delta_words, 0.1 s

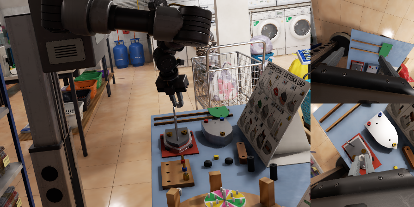R 39 404 1350, 16 91 39, 93 0 -38, 16. L 4 253 1747, -1 100 0, 100 1 2, 103. Base. Camera 582, -3 28 96, 99 12 0

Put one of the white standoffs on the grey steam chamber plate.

R left 7 away 33 ccw 10 close 4 L right 0 B500500500
